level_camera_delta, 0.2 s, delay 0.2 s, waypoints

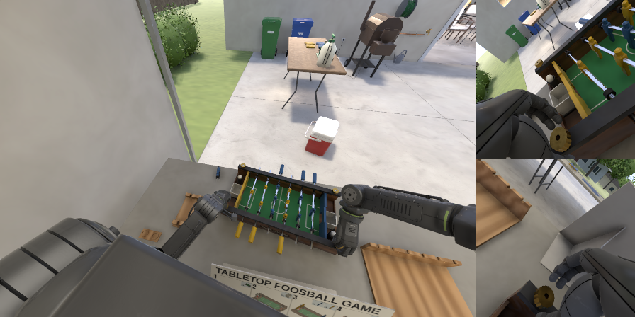R 367 630 152, -1 100 0, -23 0 -97, 40, tips 13 13 104, 20 66 105, 5 66 106, -8 34 56, -18 33 51. L -54 643 301, 0 100 0, -24 0 -97, 40, tips 12 -13 104, 20 -65 105, 5 -66 105, -8 -34 55, -18 -33 50. Base. Camera 746, 0 75 66, 100 0 0

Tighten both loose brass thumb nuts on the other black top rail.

R501509500500497499501t500500500i501500500m500500500r500500500l500500500 L501500500500500500499t500499500i500500500m500500499r500500500l500500500 B500500500
